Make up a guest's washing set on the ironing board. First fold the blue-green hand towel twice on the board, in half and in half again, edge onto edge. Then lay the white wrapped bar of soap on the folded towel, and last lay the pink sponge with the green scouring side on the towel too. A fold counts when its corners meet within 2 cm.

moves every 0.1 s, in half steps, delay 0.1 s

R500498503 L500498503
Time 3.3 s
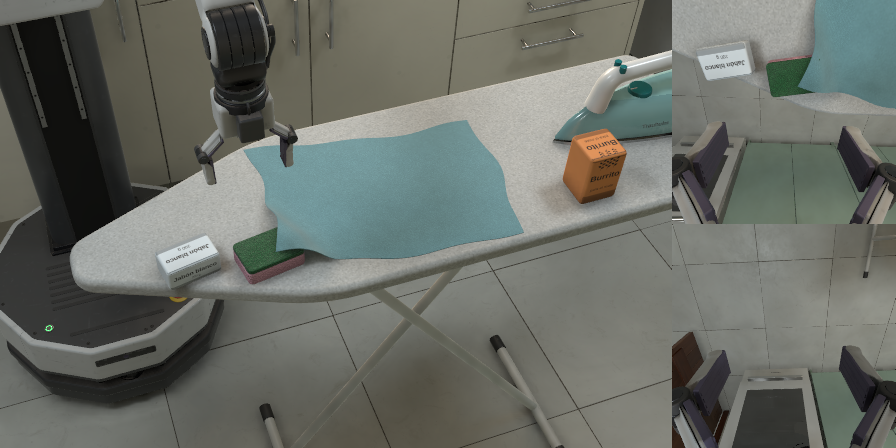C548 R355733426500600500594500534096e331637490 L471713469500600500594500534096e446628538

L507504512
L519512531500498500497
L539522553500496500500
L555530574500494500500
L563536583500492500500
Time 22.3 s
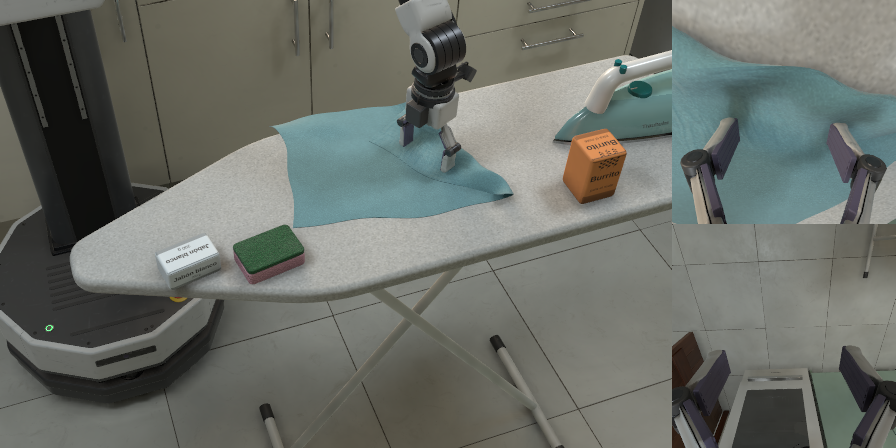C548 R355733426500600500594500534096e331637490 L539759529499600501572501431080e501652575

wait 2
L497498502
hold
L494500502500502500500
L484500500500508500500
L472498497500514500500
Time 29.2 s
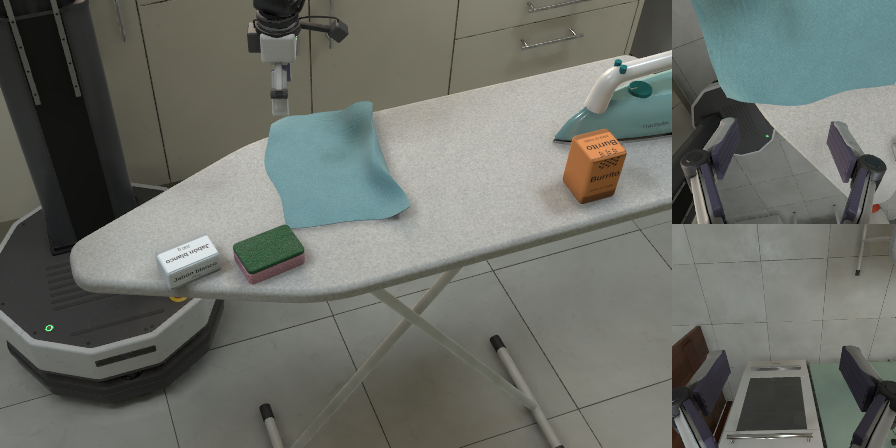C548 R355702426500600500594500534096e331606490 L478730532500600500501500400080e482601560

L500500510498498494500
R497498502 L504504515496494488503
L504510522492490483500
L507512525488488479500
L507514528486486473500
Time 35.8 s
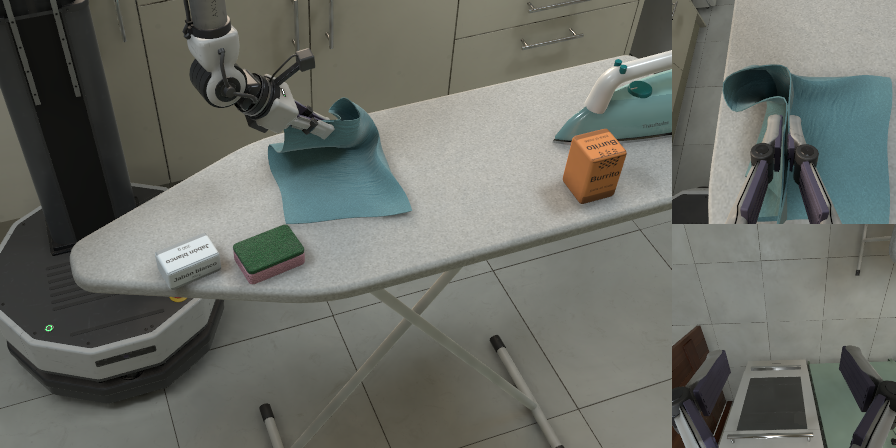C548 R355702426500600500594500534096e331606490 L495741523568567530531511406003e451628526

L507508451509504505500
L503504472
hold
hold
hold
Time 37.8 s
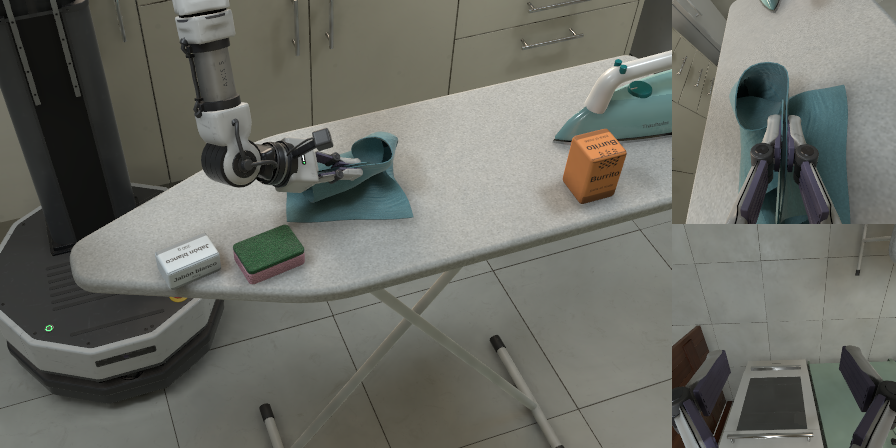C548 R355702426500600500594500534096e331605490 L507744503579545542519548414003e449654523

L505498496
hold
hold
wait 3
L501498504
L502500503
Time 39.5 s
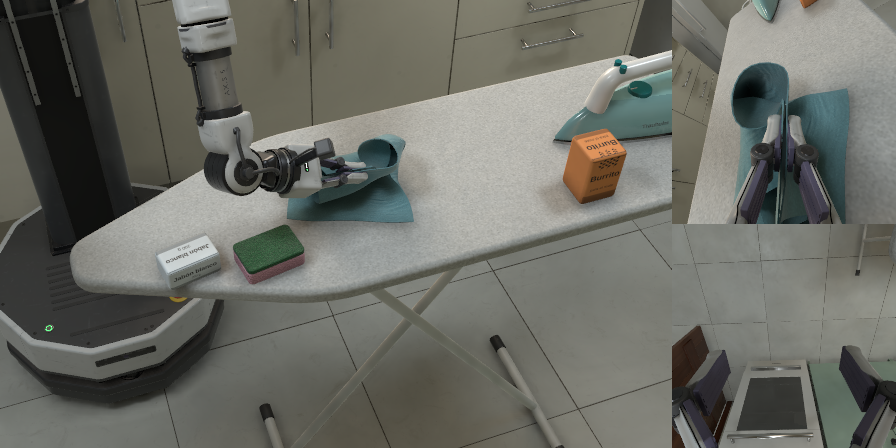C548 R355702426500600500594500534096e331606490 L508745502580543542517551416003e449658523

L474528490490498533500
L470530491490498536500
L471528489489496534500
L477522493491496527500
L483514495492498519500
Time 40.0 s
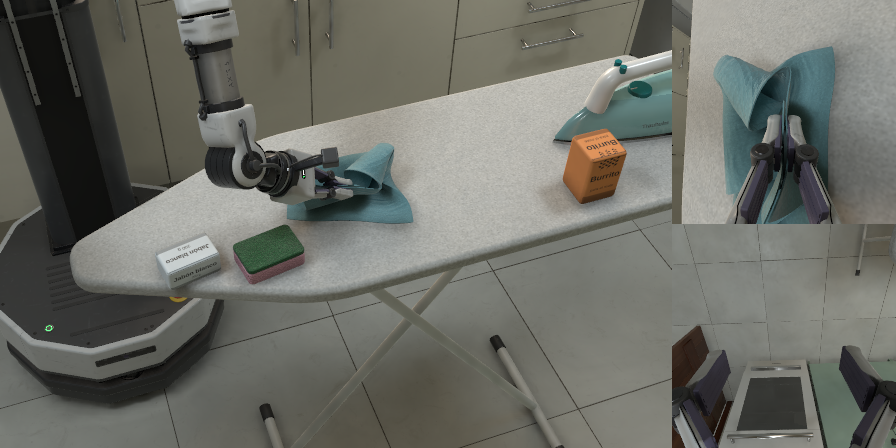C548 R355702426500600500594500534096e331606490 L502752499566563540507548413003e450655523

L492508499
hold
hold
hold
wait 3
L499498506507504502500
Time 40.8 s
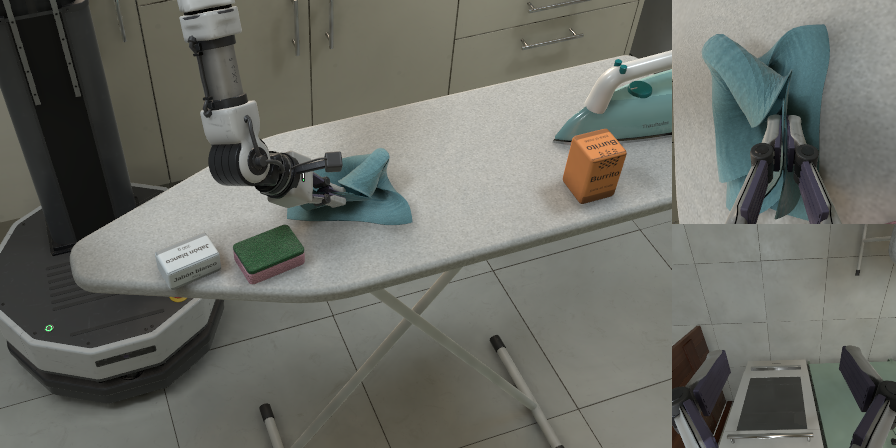C548 R355702426500600500594500534096e331606490 L500754498561570539504546411003e451654523

L500496510515506503500
L498494514524510504500
L498492517528512503500
L498492517527512502500
L498494514520508502500
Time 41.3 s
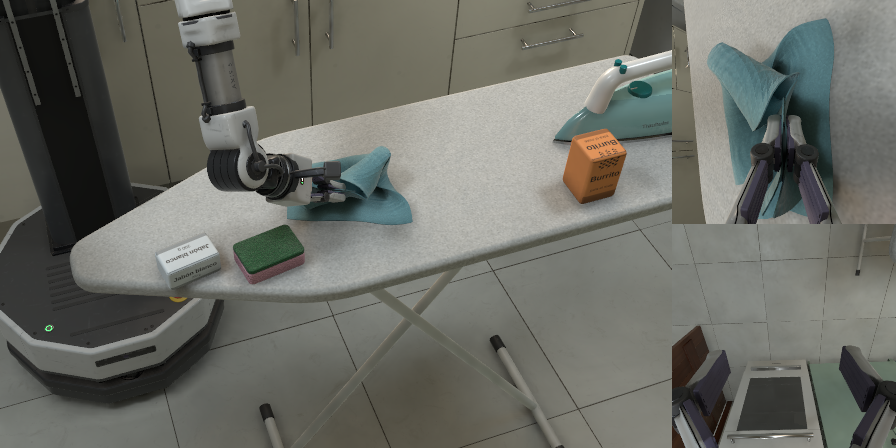C548 R355702426500600500594500534096e331606490 L500753500562565545496559420003e450656523

L499496508511504501500
hold
hold
hold
L497488510493500498500
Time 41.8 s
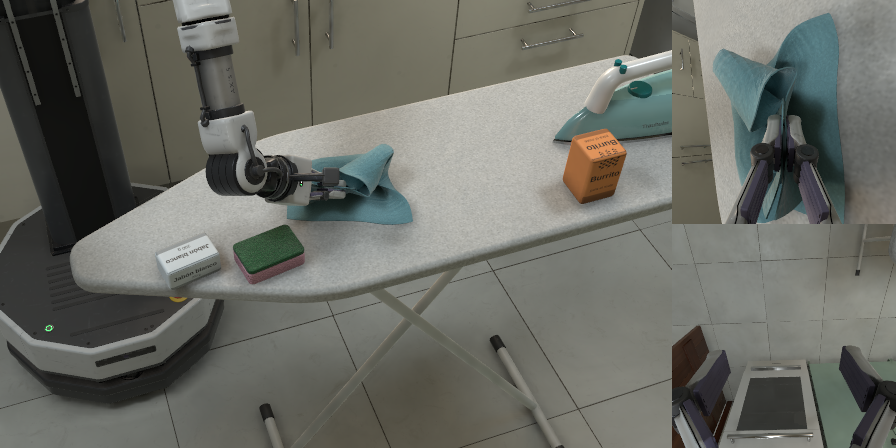C548 R355702426500600500594500534096e331605490 L500753501562562548494565424003e449658523

L495476517486498495500
L493460523477496493500
L491450530470496491500
L491444537464494490500
L489446541464494490500
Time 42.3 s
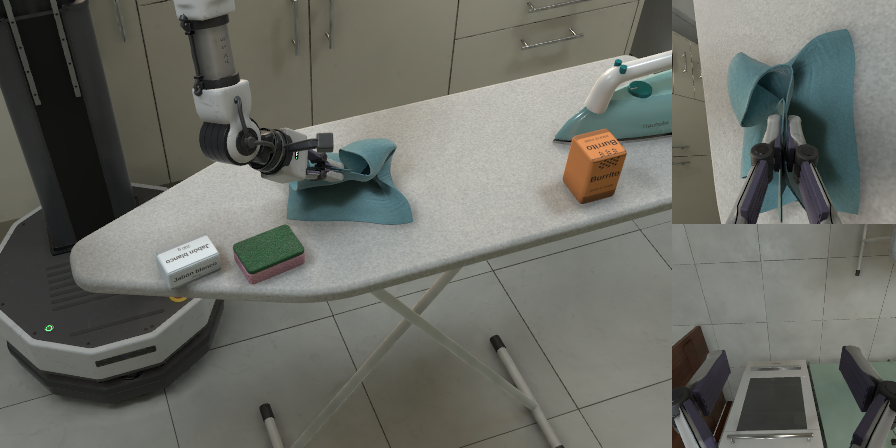C548 R355702426500600500594500534096e331605490 L499745505565566537498551414003e450644523

L491454547465494492500
L490458556464496493500
L491466563464496493500
L489474570462496494500
L490490574462496494500
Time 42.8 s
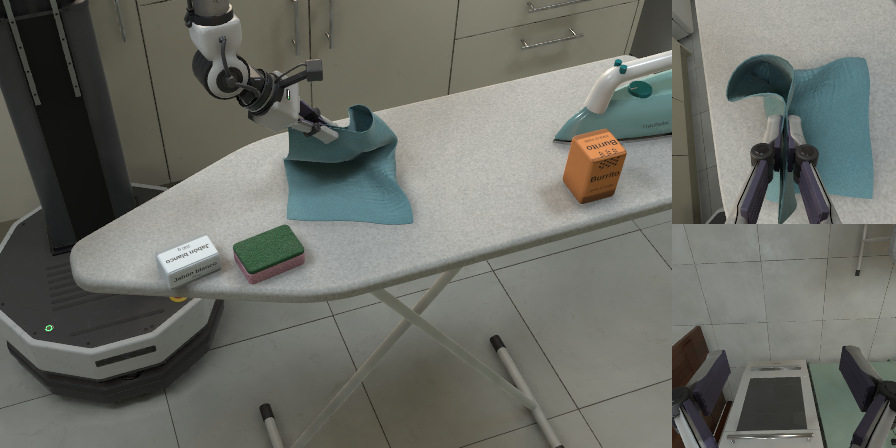C548 R355702426500600500594500534096e331606490 L497735518569570519504522403003e451622527

L489504577463496496500
L492524577463496496500
L492536575466498496500
L491536560473500498500
L493526543480500500500
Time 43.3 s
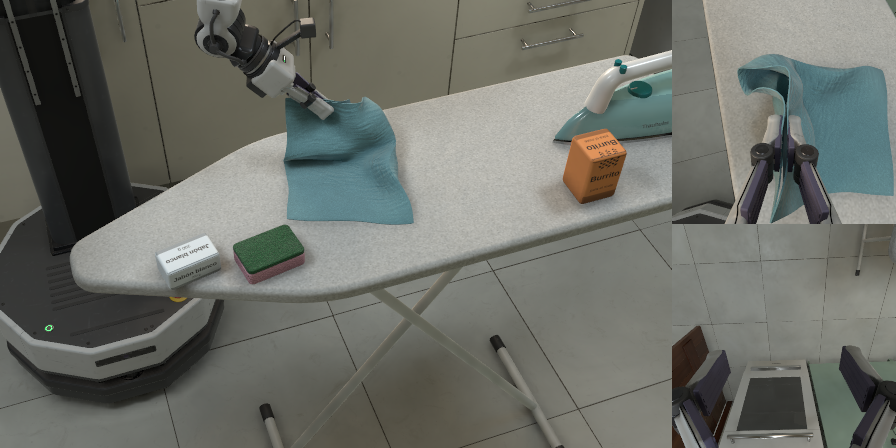C548 R355702426500600500594500534096e331606490 L494739536571570499506493400003e461622532

L496512524
L497502510494500499500
hold
hold
hold
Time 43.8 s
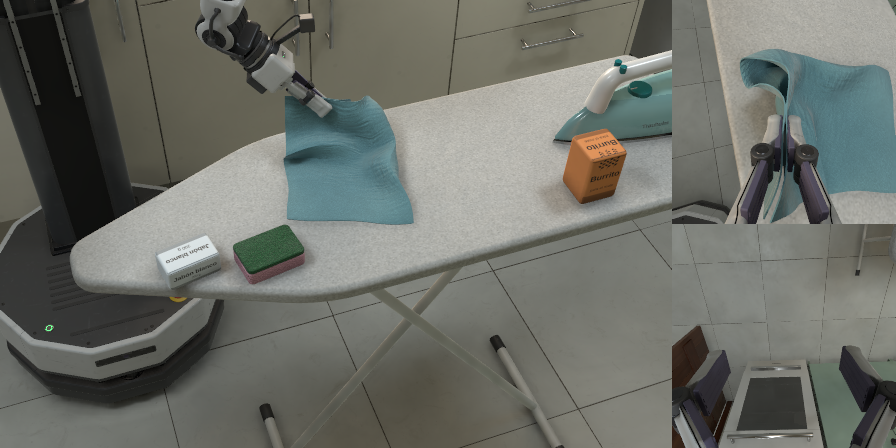C548 R355702426500600500594500534096e331606490 L494742540571570494506486401003e466627533

hold
hold
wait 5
L502496499507498499500
L505490493514496502500
L508484484524492501500
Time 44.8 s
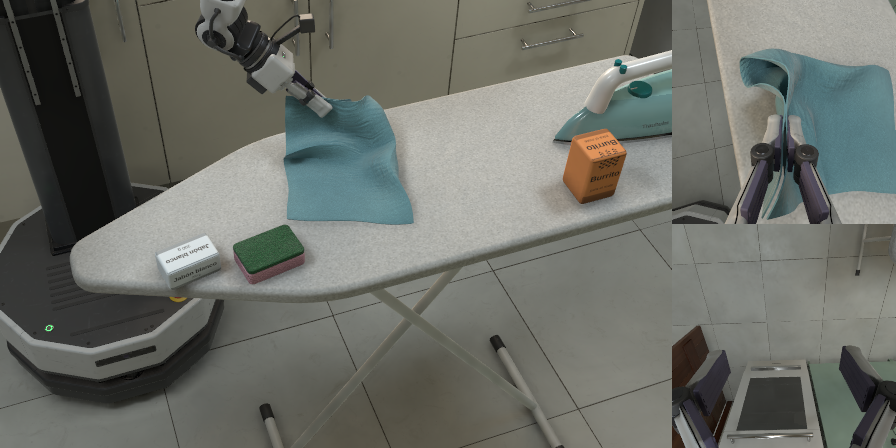C548 R355702426500600500594500534096e331606490 L494742540571570496506487401003e466626533

L510480477532490503500
L509478473538490503500
L511480471538492506500
L511482466536498507500
L514484459536506510500
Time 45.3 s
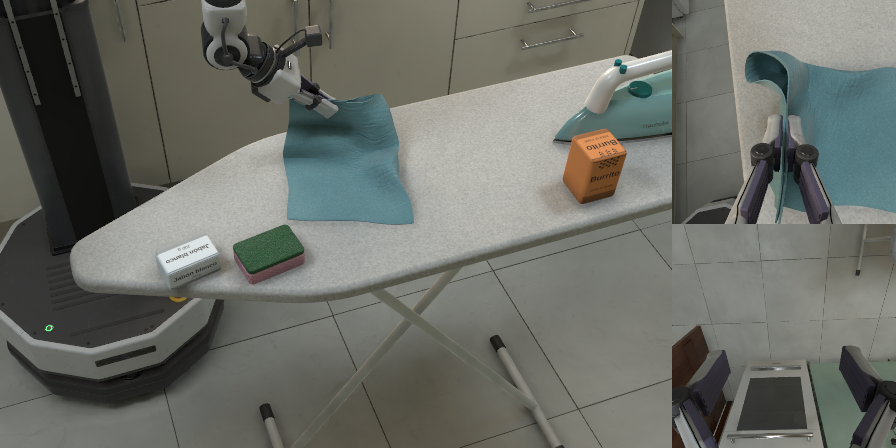C548 R355702426500600500594500534096e331606490 L497738534569570519513514402003e459621531

L513490452537512512500
L514496446537516512500
L512512437536516510500
L510524431535516506500
L504538431532516503500
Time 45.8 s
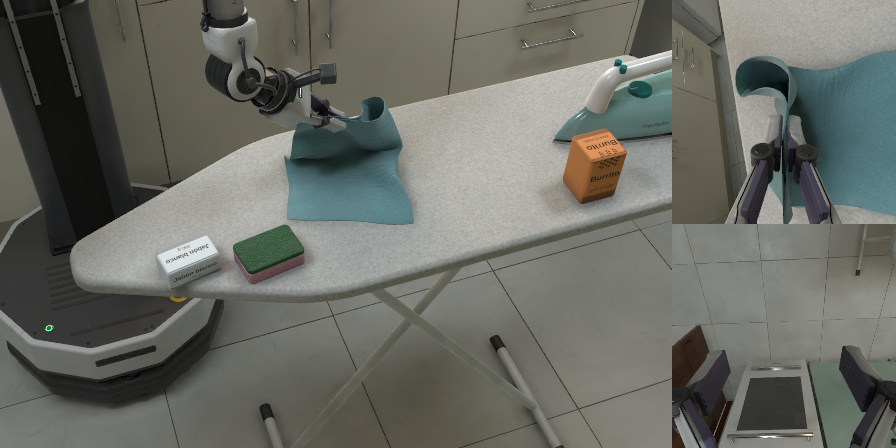C548 R355702426500600500594500534096e331606490 L500737521565568535503544410003e455625528

L500544439528514501500
L495546448520508502500
L494544457511502501500
L494540467504498502500
L494534477504498502500
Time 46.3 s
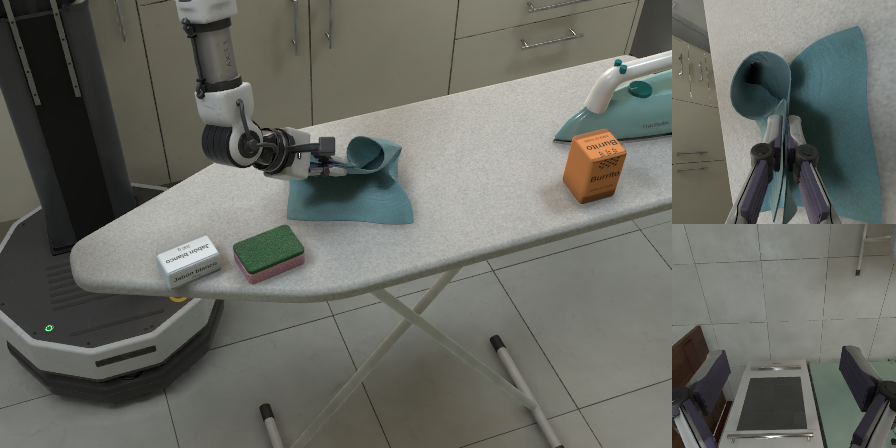C548 R355702426500600500594500534096e331605490 L500747506566561544495562421003e450647523

L496520488
L498508497
hold
hold
hold
hold
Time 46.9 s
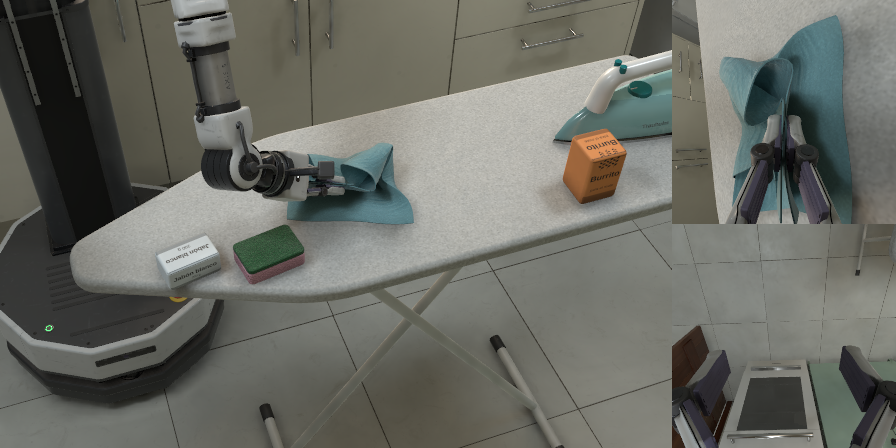C548 R355702426500600500594500534096e331605490 L500752502565561545495563422003e449656523

hold
hold
L498498501500500500517
hold
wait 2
L499498496492500499512
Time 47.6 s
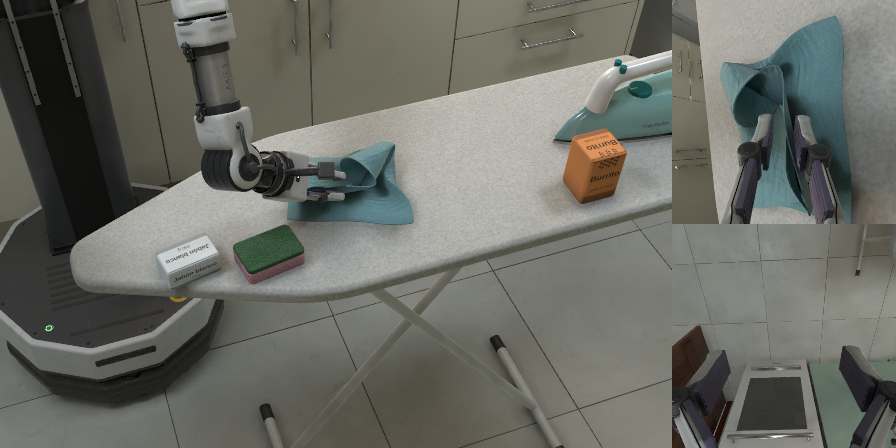C548 R355702426500600500594500534096e331606490 L500752502565561546495563422020e449656523

L500498484477498500500
L503498468464496500509
L504496459460496501500
L507484454460494504500
L508462458466492512500
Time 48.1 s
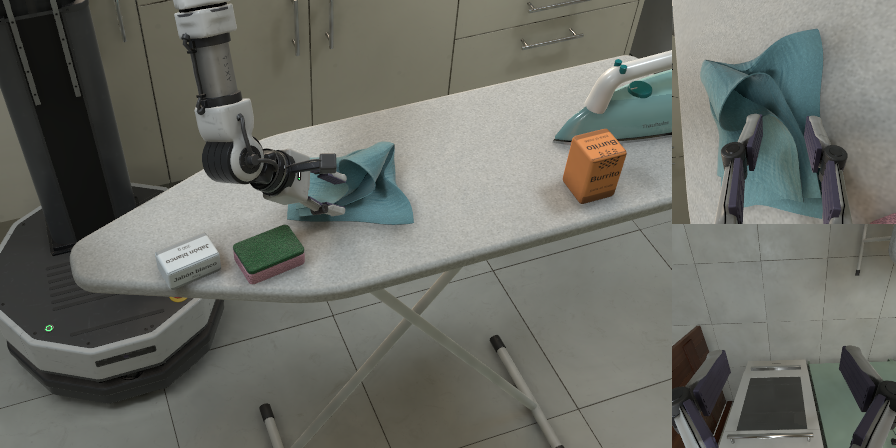C548 R355702426500600500594500534096e331606490 L500752496564568534497547412040e449651523

L509444470469490519495
L507438492476488524500
L503440510477486526492
L502444519480484526500
L501454517482478522500
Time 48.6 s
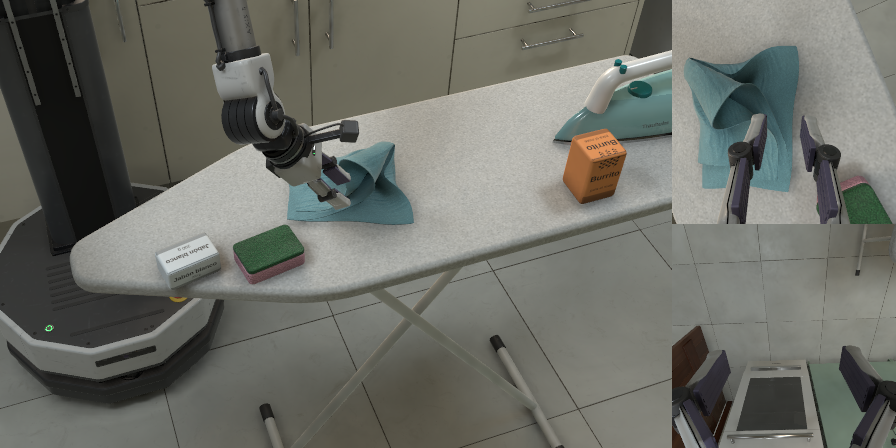C548 R355702426500600500594500534096e331605490 L502741490551584521501524403030e455634526

L501468514484470515500
L500480510486464508500
L500486510489462506500
L499488508489462506500
L497490510489462506500
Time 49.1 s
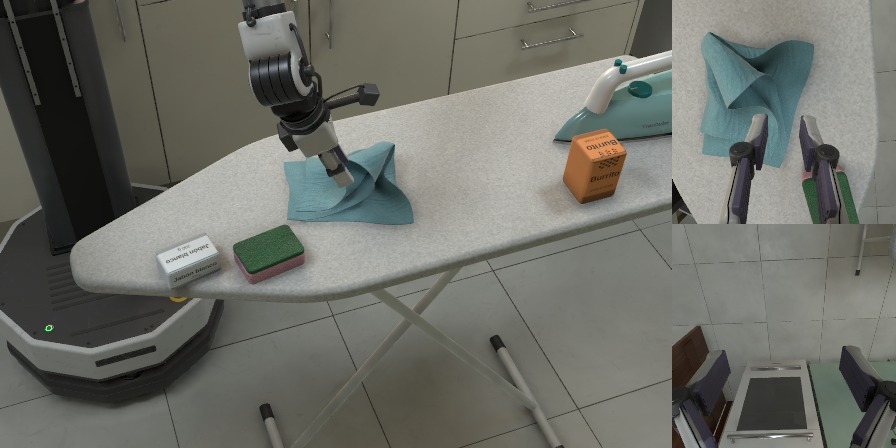C548 R355702426500600500594500534096e331606490 L502733493535592519523511403030e461624531

L497490510488462504500
L497492510488462504500
L499494508487462505500
L498494507488462507500
L499492508488460507500
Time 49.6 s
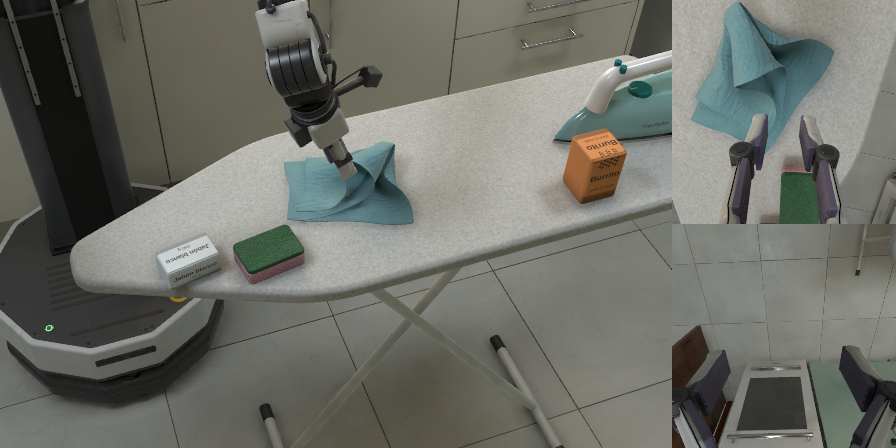C548 R355702426500600500594500534096e331606490 L502732495525595519553503415030e465622534

L498492507489460506500
L497492510488462504500
L496494508488462504500
L497494510487462505500
L498494507488462507500
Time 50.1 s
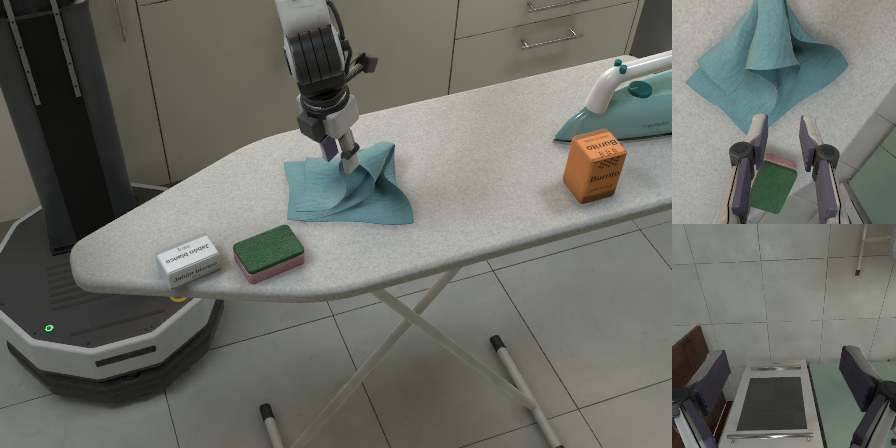C548 R355702426500600500594500534096e331606490 L502731496514598516577499437030e469620537

L499492508488462507500
L498492507488462504500
L498492507488462504500
L498492507488462504500
L498492507489462506500
